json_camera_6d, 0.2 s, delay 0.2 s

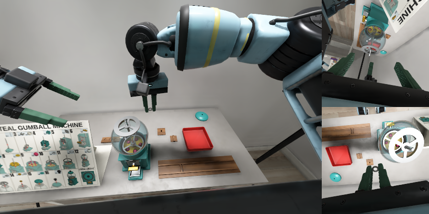R -39 3 387, -1 74 67, -98 14 -16, 15. L -261 2 302, 65 44 62, -25 -65 72, 99. Base. Camera 575, 0 -74 -67
{"right": {"position": [-0.039, 0.003, 0.387], "rotation": [0.211, 0.655, -0.726, -0.978, 0.137, -0.160], "gripper": 0.015}, "left": {"position": [-0.261, 0.002, 0.302], "rotation": [-0.717, 0.621, 0.316, -0.246, -0.651, 0.718], "gripper": 0.099}, "base": [0.000, 0.000, 0.000]}

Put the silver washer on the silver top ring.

{"right": {"position": [-0.077, 0.008, 0.363], "rotation": [0.211, 0.654, -0.726, -0.977, 0.135, -0.162], "gripper": 0.011}, "left": {"position": [-0.262, 0.002, 0.302], "rotation": [-0.717, 0.621, 0.316, -0.247, -0.650, 0.719], "gripper": 0.099}, "base": [0.000, 0.000, 0.000]}
